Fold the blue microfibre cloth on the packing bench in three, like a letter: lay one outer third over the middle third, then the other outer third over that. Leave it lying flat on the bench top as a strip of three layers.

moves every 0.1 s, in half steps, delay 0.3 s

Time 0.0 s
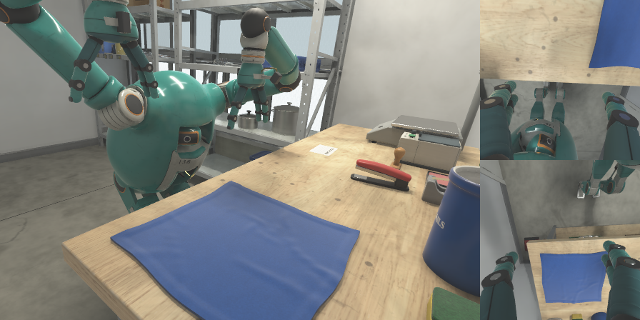C520 R445517380500600500560500580126t500425646i512574647m488574647e379478411 L510536430500600500440500420126t500575645i512426647m488426647e543509489

hold
R499500498
R496502493501496498500
R489506482501488496500
R482510470502480494500
R479516458500474492500
R479524452500466492500
R480532446500458492500e483552458
R486542442500450492500e488560449
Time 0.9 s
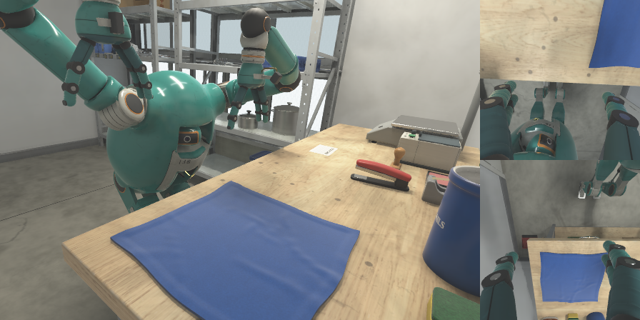C520 R442518376503600501553498585126t500425646i512574647m488574647e377481408 L510536430500600500440500420126t500575645i512426647m488426647e543509489

R494548442500444494500e497564445
R508554446497440495500e511564443
R521556450497436497500e521562442
R532554455496432499500e533556443
R542548462493434502500
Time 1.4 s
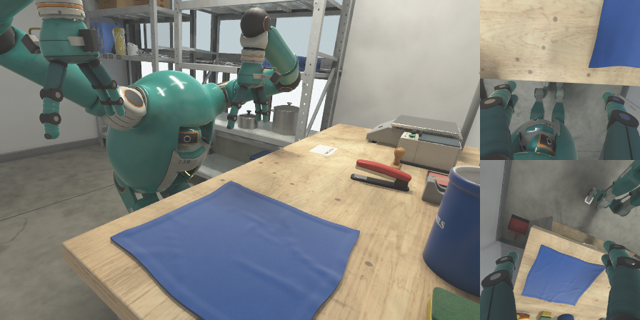C520 R438527362510599505514494599126t500425646i512574647m488574647e373496396 L510536430500600500440500420126t500575645i512426647m488426647e543508489

R548542470491434503500
R551534475491438503500
R551524482492444506500e553524468
R545516488492452506500
R542508492490458505500
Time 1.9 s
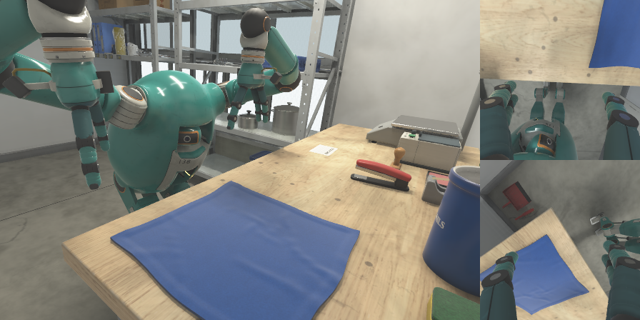C520 R447541351507600506454498589126t500425646i512574647m488574647e383509382 L510536430500600500440500420126t500575645i512426647m488426647e543508489

R531508494494470505500e531502488
R516502496497484503500
R506500500498492501500
hold
R500500500
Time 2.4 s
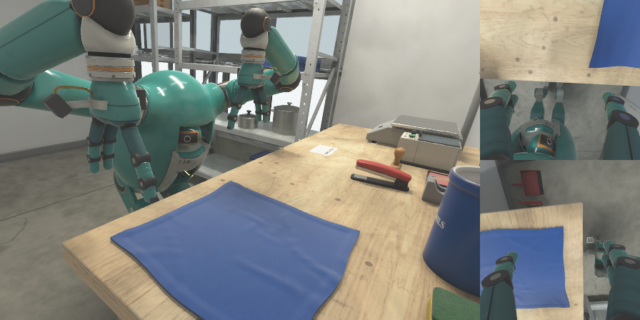C520 R458545347500600501422500562126t500425646i512574647m488574647e395514375 L510536430500600500440500420126t500575645i512426647m488426647e543508489

hold
Rt500502500i500498500m500498500 Lt500498500i500502500m500502500
R500502500t500504501i500497501m500497501 L498502493500494500500t500496501i500503501m500503501
R500506500t500501500i500499500m500499500 L494504484500486500500t500498500i500502500m500502500e489490495
R501510498t500503501i500498501m500498501 L492506477500480500500t500497501i500503501m500503501e485480494
R502510499t500513504i500490503m500490503 L491508474500478500500t500487504i500510503m500510503e481476494
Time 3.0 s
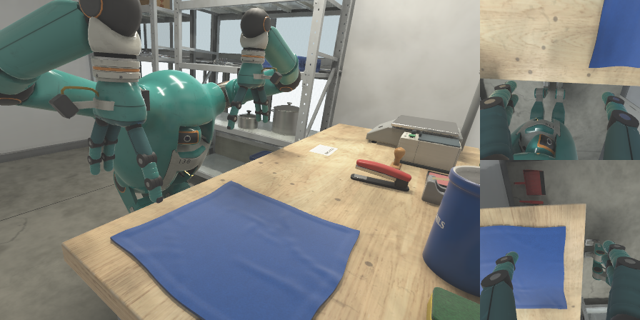C520 R459545347500600500420500560126t500426646i512572647m488572647e396513375 L510536429500600500441500420126t500574646i512427647m488427647e543508489

R502510499t500504499i500496499m500496499e498500501 L491508472500476500500t500496500i500504500m500504500e479474494
R502512499i500496499m500496499 L492512471500474500500i500502499m500502499e478478491
R502508499t500497497i500501498m500501498 L490508470498472499500t500503497i500499498m500499498e476474491
R502516499t500503499i500498499m500498499 L490516470500468500500t500498499i500503499m500503499e474482488
R503516497t500504500i500497500m500497500 L491514468500468500500t500494500i500501500m500501500
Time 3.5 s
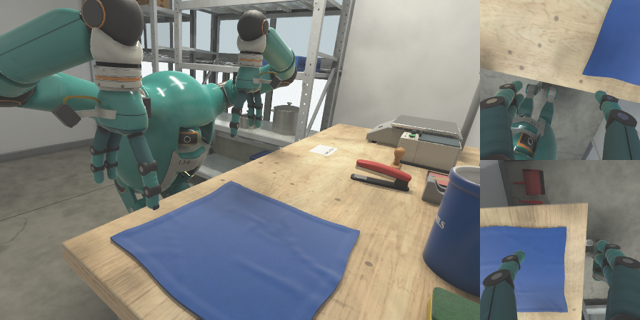C520 R460548347500600500420500560113t500435647i512565648m488565648e396514375 L508538423500600500458500409113t500565648i512435648m488435648e539504487

R503514497t500507500i500494500m500494500 L491514466498468499500t500489502i500509502m500509502
R501516498t500507501i500499500m500499500 L493518469500466500500t500497499i500504499m500504499
R502516499t500509502i500493501m500493501 L493518469500464500500t500493499i500509499m500509499
R502516499501502498500t500501500i500496500m500496500 L492522471498462499500t500495499i500508499m500508499
R503514497t500506499i500490499m500490499 L494524471498464499500t500493500i500510500m500510500
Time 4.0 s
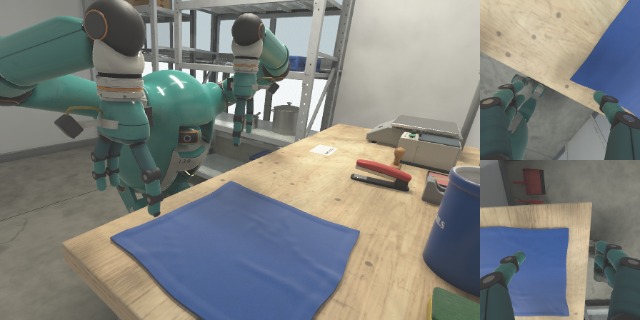C520 R460551346500600500420500560106t500438646i512561647m488561647e395514375 L505542414500600500486500401104t500560647i512439648m488439648e532500483

R503514497t500506498i500491499m500491499 L495526474500464500500t500494500i500505500m500505500
R505516497t500507499i500490499m500490499 L495524474500464500500t500493500i500506500m500506500
R502518499t500506500i500489500m500490500 L495524476500464500500t500493500i500504500m500504500
R502516499t500506500i500493500m500493500 L496524478500464500500t500493500i500507500m500507500
R502514499t500507500i500494500m500494500 L497526480500464500500t500493500i500510500m500510500
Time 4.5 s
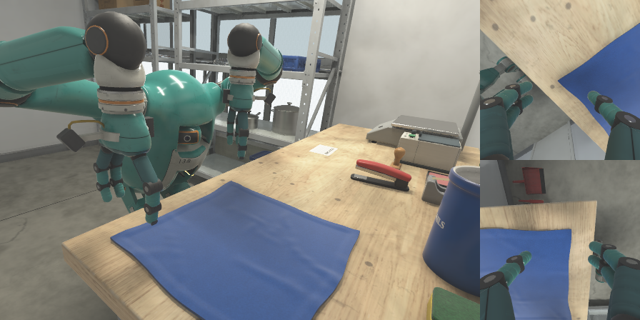C520 R461556345500600500420500560086t500448645i512551646m488551646e395514375 L503548407500600500521500402084t500552646i512450647m488450647e525503477

R502514499t500507500i500495500m500495500 L497528482498466499500t500493500i500506500m500506500
R502514499t500507500i500495500m500495500 L499528483498468499500t500494500i500505500m500505500
R502514499t500509500i500493500m500493500 L500526485500468500500t500495500i500505500m500505500
R502514499t500510500i500495500m500495500 L498524487500470500500t500495500
R503514497t500506500i500493500m500493500 L497524489500472500500t500495500i500507500m500507500
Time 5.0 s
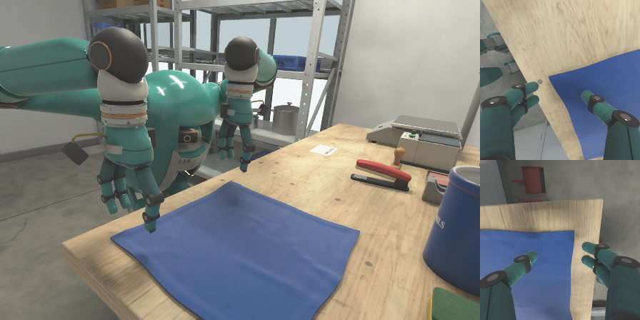C520 R462560345500600500420500560066t500457645i512540646m488541646e395515375 L502555401500600500552500414064t500541646i512460647m488460647e520507473

R503512497t500505500 L501524490500474500500t500495500
R502510499t500505500i500495500m500495500 L500522492500476500500t500495500i500505500m500505500
R502508499t500505500i500495500m500495500 L502520494500478500500t500494500i500505500m500505500
R501506498t500505500i500495500m500495500 L499518496500482500500t500494500i500505500m500506500
R500504500t500503500i500496500m500495500 L501512496500488500500t500498499i500502499m500502499
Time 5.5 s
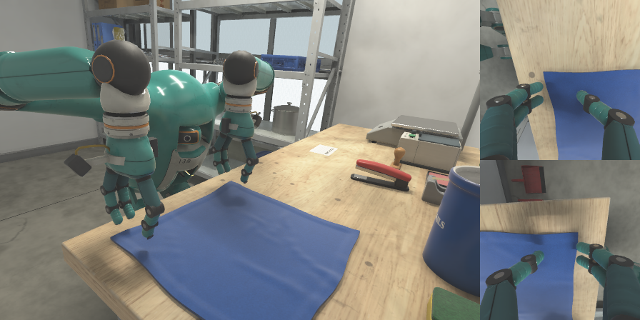C520 R463563344500600500420500560048t500467646i512532646m488533646e395516375 L502562398500600500573500431050t500534646i512467647m488467647e517511471

R500502500t500508498i500495499m500495499 L501504498t500489497i500508498m500508498
Rt500501500i500499500m500499500 Lt500497499i500502499m500502499
Rt500499500 Lt500491498i500506499m500507499
Rm500500501 Lt500504501i500499501m500499501
R500506500 L500506500
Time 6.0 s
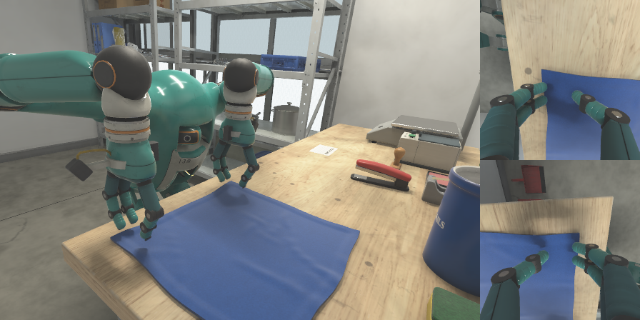C520 R463565344500600500420500560033t500476645i512526646m488526646e395516375 L502565397500600500580501440033t500524644i512474646m488474646e516513470

R499514502 L499514502498500499500
R498520501 L499518502
R498518499 L499518502
R498514499498498501500 L500514500
R498510499 L500510500
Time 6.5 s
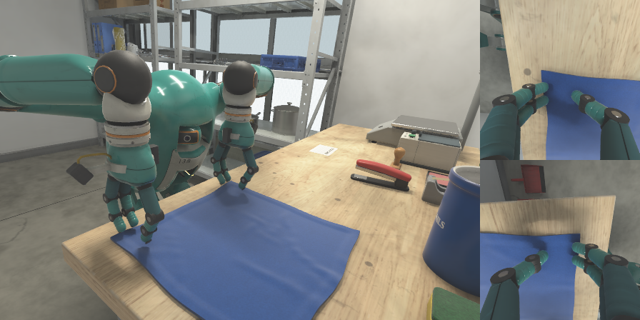C520 R463567344500600500420500560036t500473645i512526646m488526647e395517375 L502567397500600500580500440035t500527645i512474646m488475646e517513470

R498510499500500500500 L500510500
Rm500501500
R501508498i500500501 L501506498
R501506498 Lt500500501m500498501
hold
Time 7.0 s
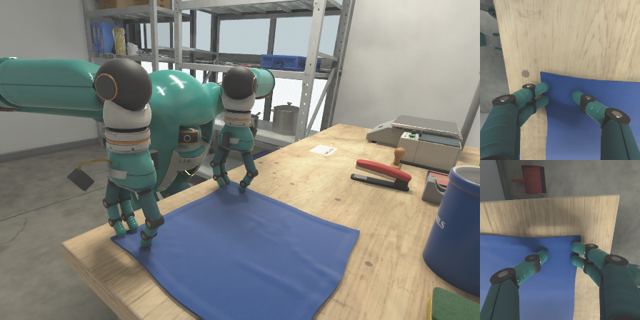C520 R462569345500600499420501560036t500473645i512526646m488525646e394517375 L502569397500600499580500440035t500527645i512475646m488475646e518514470

Rm500502501 Li500499501
Rt500500501
Li500499501
hold
L500506500
Li500498501m500498501
Ri500501500
Rt500499500
Rm500502500
Lt500500499m500497500
Li500498500
Rt500501500i500498501m500500501 Lt500498499i500501500m500500501
Rt500505499i500497500m500497500 Lt500495499i500503499m500504499
R498508499t500512496i500492498m500492498 Lt500489497i500509498m500509498
Rt500516495i500488497m500488497 Lt500483495i500513496m500513496
R501506498t500511497i500491498m500492498 L502506499i500511497
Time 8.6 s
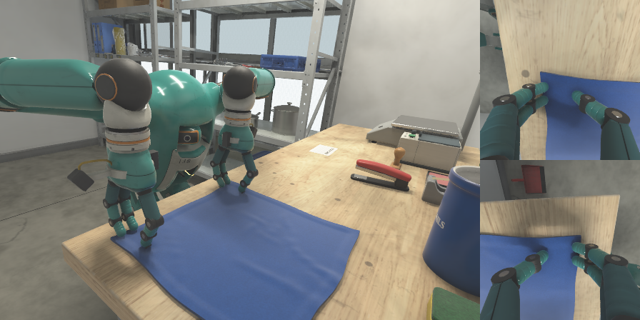C520 R463569344500600499420501560036t500473646i512526647m488526646e394517375 L502568397500600499580500440035t500527645i512475646m488474646e518514470

Rt500503500i500497500m500497500 L502506499t500494499i500506499m500506499
R500504500t500498502m500500501 Lt500501502i500501502m500501502
R500506500t500497502i500501501m500501501 L500504500t500504503i500498502m500498502
Rt500497502i500502502m500501502 Lt500504503i500498502m500498502
Rm500502502 L501508498
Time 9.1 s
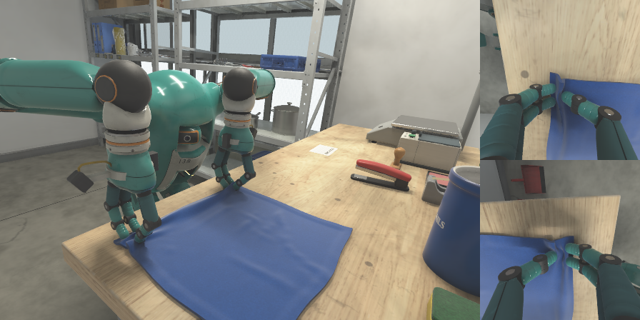C520 R462569344500600499420500560012t500487642i512516644m488516644e394517375 L502569397500600500580500440006t500511641i512487643m488487643e519515470

R500508500 Lt500503502
Rt500497501i500503501m500503501 Lt500504502i500497502m500497502
R500508500t500495501i500505501m500504501 L500506500t500507502i500494502m500494502
Rt500493501i500506501m500506501 Lt500509502i500492502m500492502
Rt500493502 Lt500509502i500491502m500491502
R500506500t500493502i500506502m500506502 Lt500509502i500491502m500491502
Ri500506502m500506502 Li500492502m500492502
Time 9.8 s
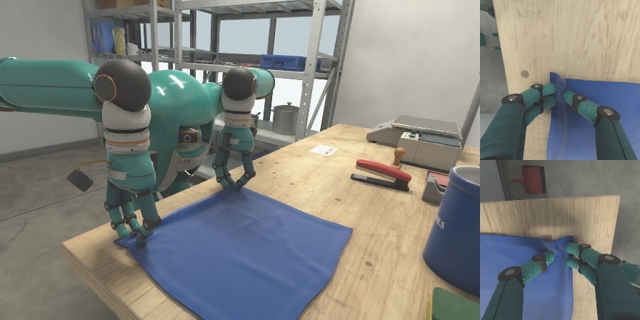C520 R462569344500600499420501560016t500484644i512516645m488516645e394517375 L502569397500600499580500440011t500514644i512487645m488486645e519515470

Rt500494501i500506502m500506502 L501508498t500507501i500492501m500493501
Rt500498501i500502501m500502501 Lt500502501i500497501m500497501
Rt500504499i500498500m500498500 L498506499t500496499i500502500m500502500
Rt500511497i500493498m500493498 L498506499t500488496i500509498m500509498
Rt500517494i500488497m500488497 Lt500480493i500515496m500515496
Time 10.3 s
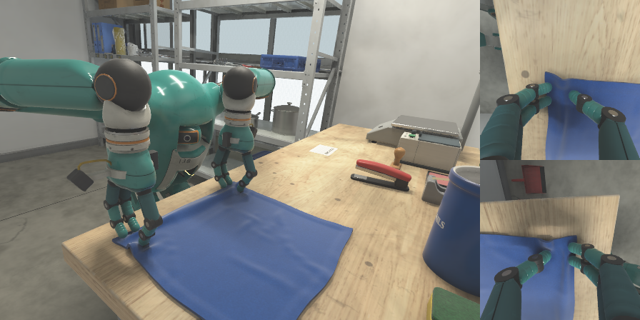C520 R463569344500600499420501560026t500477645i512521646m488521646e394517375 L502569397500600499580500440026t500523645i512479646m488479646e519514470

Rt500516494i500488496m500488496 Lt500479491i500516494m500516494
Rt500513495i500489497m500489497 Lt500485494i500512496m500512496
Rt500505499i500495499m500494499 L500504500t500493498i500507499m500506499
R500504500t500500502i500498501m500499501 L500506500t500498501i500503501m500502501
R500506500t500498502i500500501m500501501 Lt500501501i500501501m500500501
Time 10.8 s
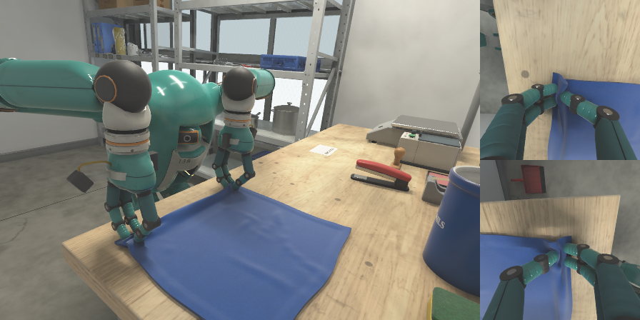C520 R462569344500600499420500560003t500491641i512511644m488511644e394517375 L502569397500600500580500440001t500508640i512490643m488490643e519515470

Rt500497502i500501501m500502501 Lt500502502i500499501m500499501
Rt500497502i500501501m500501501
R501508498t500496502i500502502m500502502 Lt500502501m500498501
Rt500493503i500504502m500504502 Lt500506503i500496503m500496503
Rt500493503i500505502m500505502 Lt500507503i500495503
R500508500t500496503i500503502m500503502 Lt500504503i500497503m500497503
Rt500502500i500500501m500500501 Lt500498500i500501500m500501500
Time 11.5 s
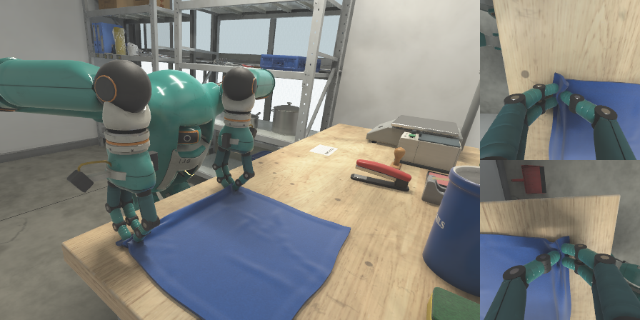C520 R462569344500600499420501560002t500491643i512510644m488510644e394517375 L502569397500600499580500440002t500509643i512490644m488490644e519515470

Rt500509496i500493498m500493498 L501508498t500489496i500507498m500506498
R501508498t500516492i500488495m500488495 Lt500486494i500510496m500509496
L501506498t500489495i500508497m500508497
Rt500518491i500485494m500486494 Lt500486494i500511496m500511496
Rt500519489i500484493m500485493 Lt500485492i500512495m500512495
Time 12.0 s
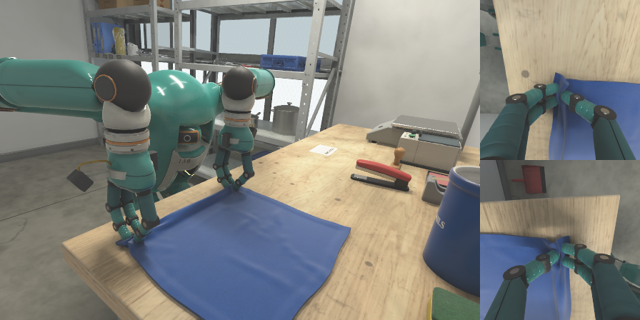C520 R462569345500600499420501560001t500491643i512509645m488509645e394517375 L502569397500600499580500440001t500509644i512491645m488491645e519515470

Rt500521488i500483492m500484492 Lt500478487i500518492m500518492
Ri500482491m500484492 Lt500477486i500519491m500519491
L500508500
R500508500 Lt500477486
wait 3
R501502498 L500500500
R500496500 L500496500
R499490502 L498490499
R497484503 L497484503
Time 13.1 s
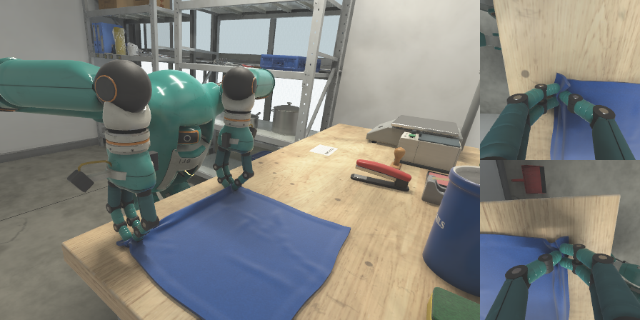C520 R462569345500600499420501560000t500494642i512508644m488506644e394517375 L502569397500600499580500440000t500508643i512492645m488492645e519515470

R494482505t500520488 L494482507
R492482506 L493482508
R488484507502500501500 L489484509
R485484508 L486486511
R485486510 L484488512
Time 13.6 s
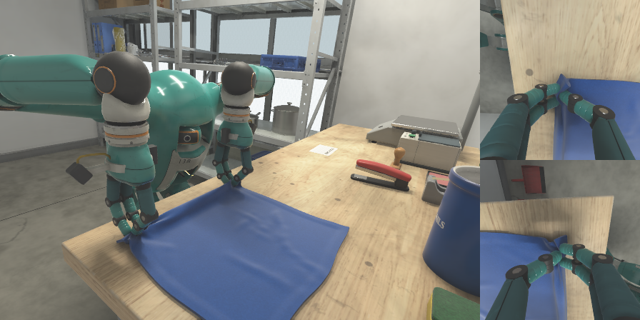C520 R462566345500600499420501560000t500494642i512507644m488506644e394516375 L501566398500600500580500440000t500508643i512492645m488493645e518513471

R482490511 L483488514
R480492513 L481492515502500501500
R480494513 L481494513
R481496513501500502500 L483496514
R484498512 L486496513
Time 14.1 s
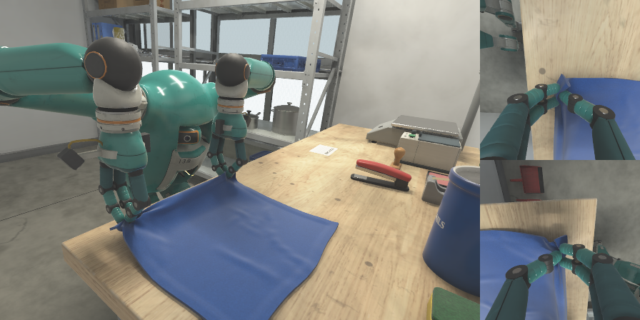C520 R458562348500600500420500560000t500494642i512507644m488506644e390514377 L497562401500600500580500440000t500508643i512492645m488493645e520510472

hold
L498500501
hold
R500500500
hold
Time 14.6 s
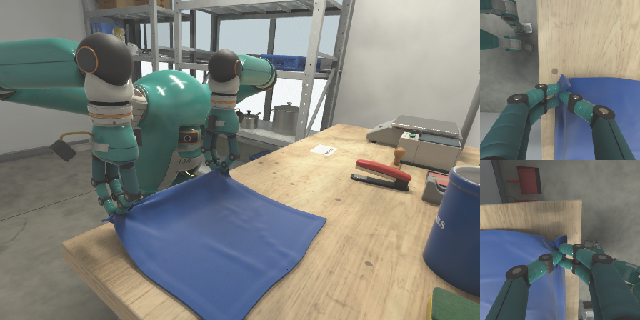C520 R454561351499600500420499560000t500494642i512507644m488506644e386512379 L493561404500600500580500440000t500508643i512492645m488493645e521508473

R499500502 L499500502
R498500506499500498500 L498500506
R497500510 L499500510
R497500512 L496500513
R497500512 L496500513
R496500513 L496500513
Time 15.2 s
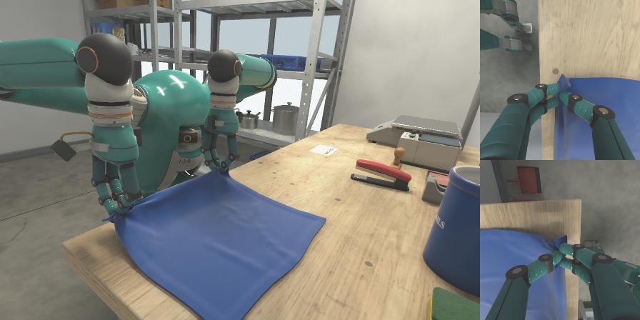C520 R454561351500600500420500560000t500494642i512507644m488506644e385512380 L493561404500600500580500440000t500508643i512492645m488493645e521508473

R496500513 L496500513
R496500513 L495500515
R498500514 L497500516
R497500516 L497500516
R495502515 L495500515
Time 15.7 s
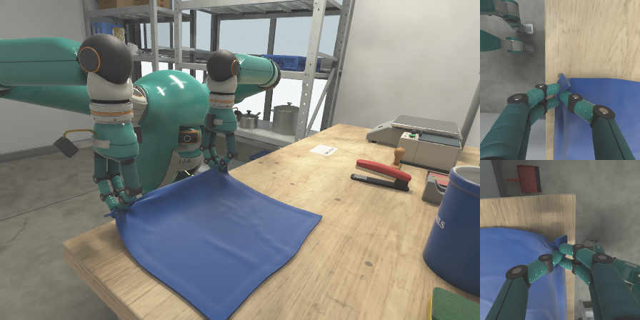C520 R453561355500600500420500560000t500494642i512507644m488506644e383511381 L492561408500600500580500440000t500508643i512492645m488493645e524507475

R495502515 L495500515
R495500515 L495500515
R495500515 L495500515
R493500517 L493500517
R493500517 L491500518
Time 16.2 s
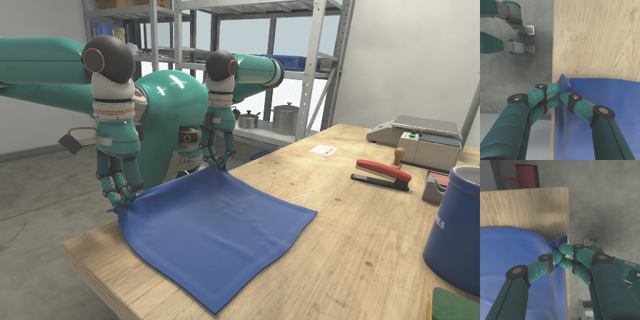C520 R452561359500600500420500560000t500494642i512507644m488506644e381510383 L491561412500600500580500440000t500508643i512492645m488493645e527506477

R491500518 L491498518
R489498517 L489498517
R487496517 L487498517
R487496515e487502509 L487496515
R491494510 L493492508
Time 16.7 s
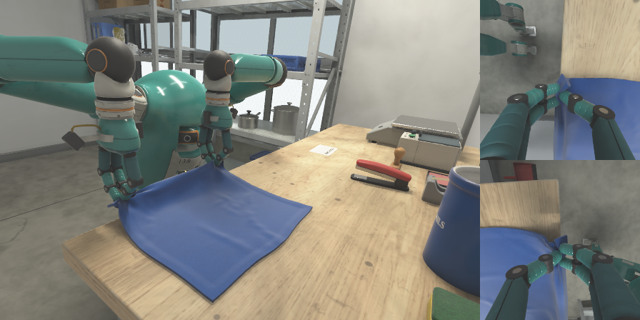C520 R450561364500600500420500560000t500494642i512507644m488505644e378508385 L489561417500600500580500440000t500508643i512492645m488493645e530505479

R499490504 L501490502
R505486497 L507486496
R511486491 L511486491
R514486487 L514486489
R516488488 L516488488
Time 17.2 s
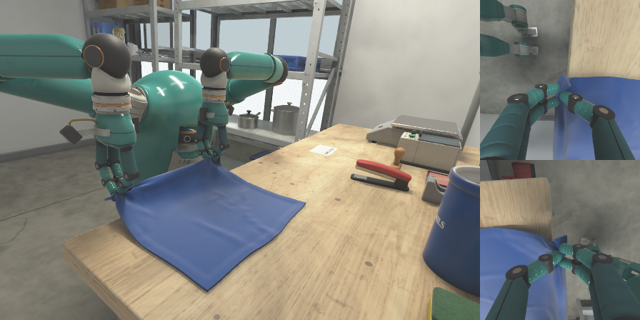C520 R448560367500600500420500560000t500494642i512507644m488505644e376508387 L487559420500600500580500440000t500508643i512492645m488493645e530504480

R516488488 L516488488
R516490488 L514490487
R514494489 L514494489
R514496489 L513496491
R513498491 L513498491
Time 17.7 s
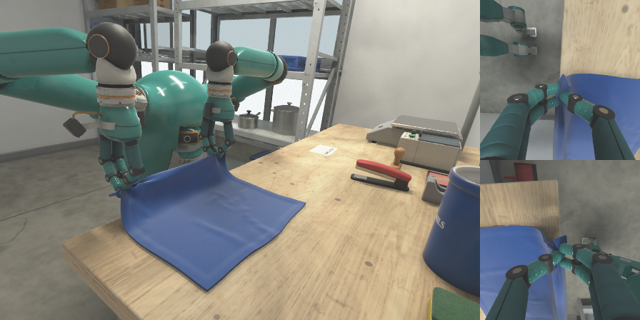C520 R451556364500600500420500560000t500494642i512507644m488505644e380510383 L491556417500600500580500440000t500508643i512492645m488493645e530503480

R511498491 L513498491
R511500491 L513500491
R513500491 L511500491
R513502491 L511502491
R511502491 L513502491
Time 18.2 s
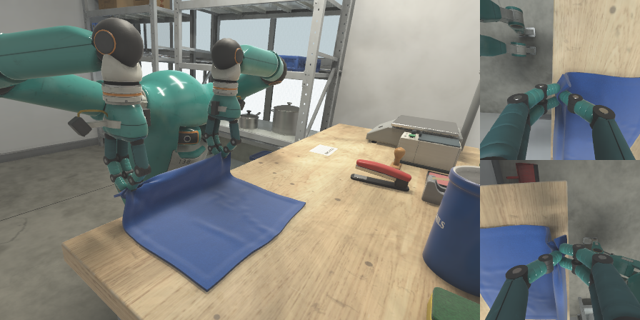C520 R455555361500600500420500560000t500494642i512507644m488505644e384511381 L494554414500600500580501440000t500508643i512492645m488493645e529503480

R511502493 L512502493
R511502493 L511502493
R509502492 L511502493
R509502492 L511502493
R506502493 L508502494
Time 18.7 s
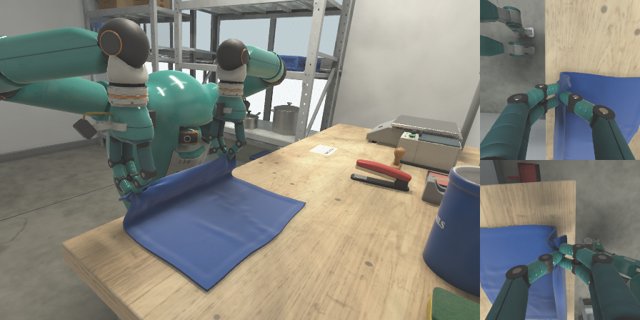C520 R458555359500600500420500560000t500494642i512507644m488505644e388512379 L497555412500600501580501440000t500508643i512492645m488493645e529504479

hold
R500500500
hold
hold
hold
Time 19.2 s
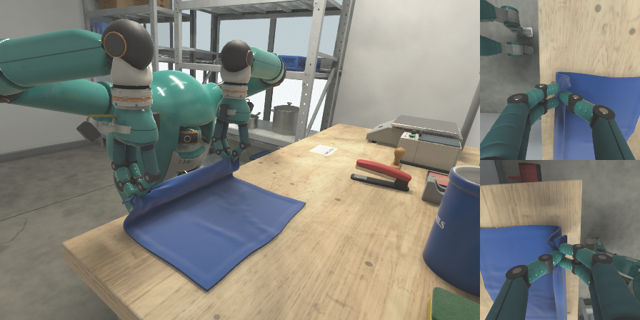C520 R460556358500600500420500560000t500494642i512507644m488505644e390513377 L499555410500600500580500440000t500508643i512492645m488493645e528505478

R505502497501502502500 L505500497501498502500
R508504494503502505500 L508502494503498505500
R511506493506500508500 L511506493505500506500
R511506493506500508500 L511508493506500508500
R511508491505500510500 L511510491508500509500
R512508489507500511500 L514510489507500511500
R514510489509500511500 L514510489507500511500
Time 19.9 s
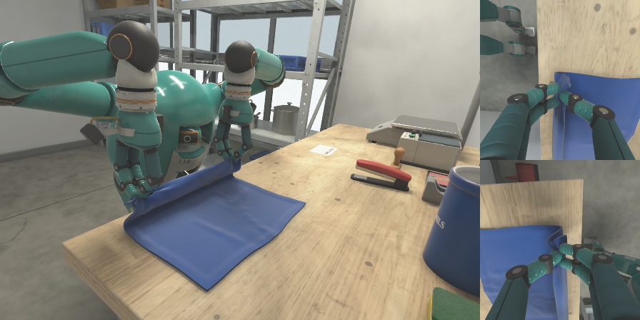C520 R461556357497600503420496560000t500494642i512507644m488505644e393514376 L501556409497600502580504441000t500508643i512492645m488493645e528506478

R513512491507500512500 L513510491507500511500t500477486
R511514493507500512500 L511512491509500511500
R508514494507500511500t500520488 L511514491509500511500
R508516494509500511500 L511516493507500511500
R508516494507500511500 L508514494508500509500
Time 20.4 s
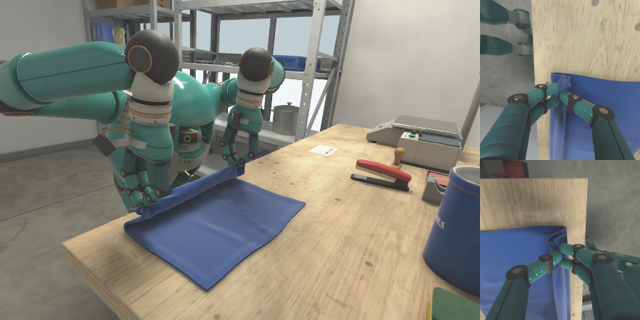C520 R464559354487599510421484560000t500494642i512507644m488505644e403518372 L504558407487599510579516441000t500508643i512492645m488493645e525511474

R507516496505500510500e528500498 L508514494508500509500
R505514497505500510500 L506514495506500508500
R505510497506500508500e521494500 L503512497504500507500
R505508497505500506500 L502508501503500505500e449510483
hold
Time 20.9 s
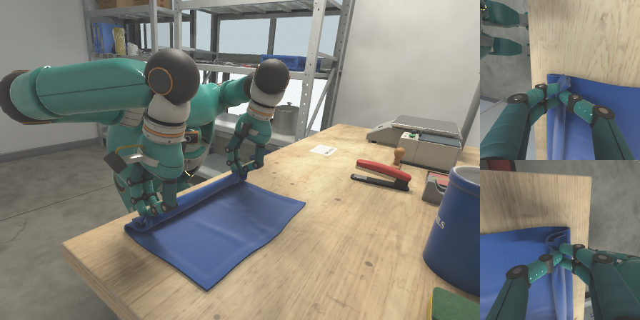C520 R466563353477596517424471558000t500495642i512508645m488505644e411520370 L506562405477596517577528443000t500507643i512492645m488492645e516517469

Ri500482491 L499506502502500501500e487506496
hold
Rm500484493
hold
Rm500484492
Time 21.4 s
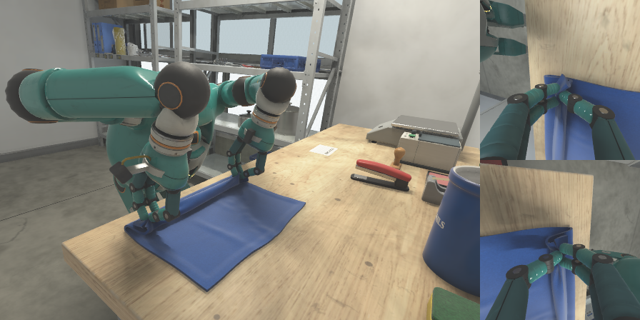C520 R467565353473594520425466557000t500495642i512508645m488505644e415520370 L507564405473594520576534444000t500507643i512492645m488492645e507520466

Rt500521488
Rt500518489i500484492m500487493 L501498498499500498500t500480488i500517492m500516492e515496505
R500500500497500495500t500507496i500493497m500495498 L501498496495500494500t500490495i500508496m500507496
R502500501495500490500t500491502i500507501m500509502 L503500497494500492500t500507501i500494500m500493500
R500498500491500489500t500485503i500511501m500514502 L502500499491500489500t500512502i500489501m500489501
R501498498489498486500t500484503i500512502m500515502 L501498498489500486500t500514503i500488502m500488502
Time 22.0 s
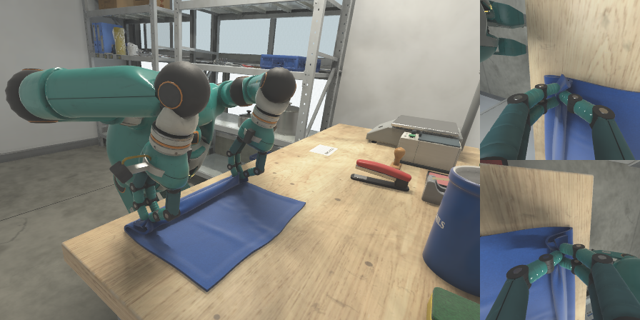C520 R467565353473594520425466557000t500495642i512508645m488505644e415520370 L506564405474594520576533444000t500507643i512492645m488492645e508520466

R501498498490500485500t500485502i500512501m500514501 L502498499489500486500t500514502i500487502m500488502
R502500499490500485500t500493501i500507501m500507501 L502498499489500486500t500508501i500492501
R502500499490500485500t500492500i500509500m500509500 L502498499489500486500t500509500i500491500m500491500
R502500499489500486500t500494500i500507500 L502498499489500486500t500505500m500494500
R501498498489500486500t500491500i500509500m500509500 L501500498489500486500t500508500i500492500m500492500
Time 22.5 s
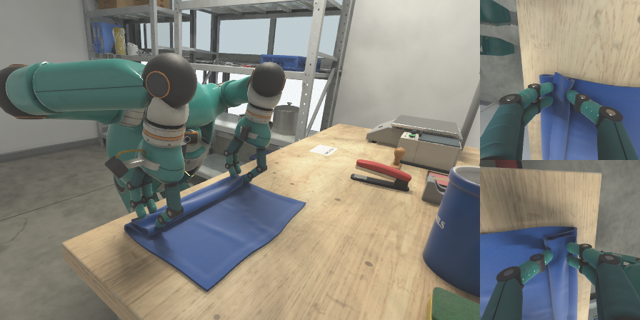C520 R468565352484598512422480559024t500479645i512519647m488520647e408518371 L507564404485598512579520442023t500521646i512480647m488480647e521516471

R502498499491498487500t500495500i500506500m500505500 L501500498491500489500
R501498498493500489500t500493500i500507500m500507500 L502498501492500491500t500507500i500493500m500493500
R501500498496500493500 L502498501493500494500
R500500500
hold
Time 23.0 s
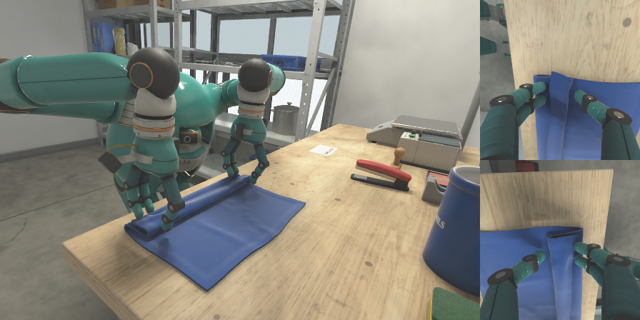C520 R469564352496600502420496559046t500468646i512531647m488531647e400517373 L508564403497600503580504440045t500532646i512469647m488470647e526512474

hold
L498500499
hold
L500500500501500498500
R502502499498500499500 L502504499
R505504497496502499500 L503506497499500498500
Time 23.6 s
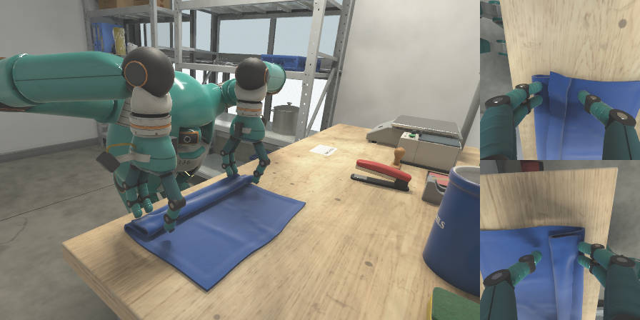C520 R469564352500600501420499560055t500463646i512535647m488535647e398516374 L508564403500600500580500440054t500536646i512465647m488465647e527511476

R506506495 L506508495
R506506493499500498500 L507506496499500498500
R508506494 L507506496
R508504494499500498500 L508506494499500498500
R508504494499500498500 L508504494
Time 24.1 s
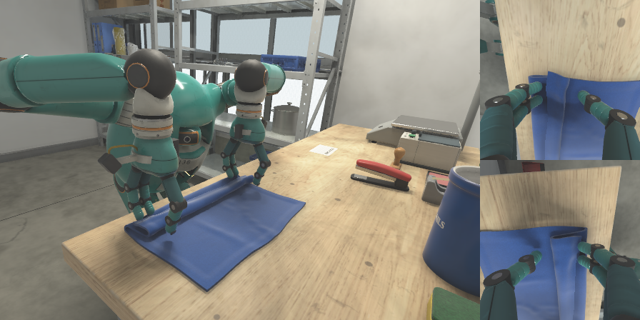C520 R470565351500600499420501560055t500463646i512535647m488535647e399517374 L509565403501600499580499440054t500536646i512465647m488465647e527511475

R508502494499500498500 L508502494
R510502495 L508502494499500498500
R510502495499500498500 L508502494
R509502492 L509500492499500498500
R509500492499500498500 L509498492
